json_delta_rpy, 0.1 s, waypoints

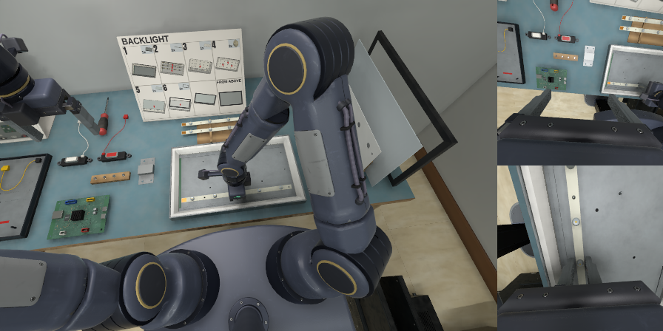R 318 -12 22, 0 0 -100, 100 -1 0, 21. L 388 340 334, 0 0 -100, 0 -100 0, 110. Base. Head -8 62. Camera 36 -8 736, 47 -7 -88, -15 -99 0

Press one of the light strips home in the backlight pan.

{"right": {"position": {"x": 0.0, "y": 0.1, "z": 7.9}, "rotation": {"roll": 0.1, "pitch": 0.0, "yaw": 0.0}}, "left": {"position": {"x": -0.1, "y": -0.3, "z": -0.2}, "rotation": {"roll": 0.1, "pitch": 0.0, "yaw": 0.0}}, "base": {"forward": 0.1, "left": 0.0, "turn_left": 0.0}, "head": {"pan": 0.8, "tilt": -0.8}}
